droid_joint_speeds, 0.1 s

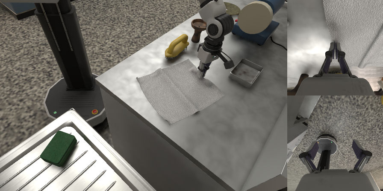R joints 117 0 68 0 -49 0, 680 -247 99, 0 0 -100, 0 -100 0, 96. L joints 121 63 59 -35 -52 -8, 443 749 30, 1 -1 -100, 46 -89 1, 2. Torso joints 749. Camera 992 463 566, -63 5 -78, 4 100 3

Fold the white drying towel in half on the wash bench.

[-0.01, 0.00, -0.01, 0.00, -0.01, 0.00, 0.00, -0.02, -0.01, -0.02, 0.03, 0.00, -0.02, 1.00, 0.001]
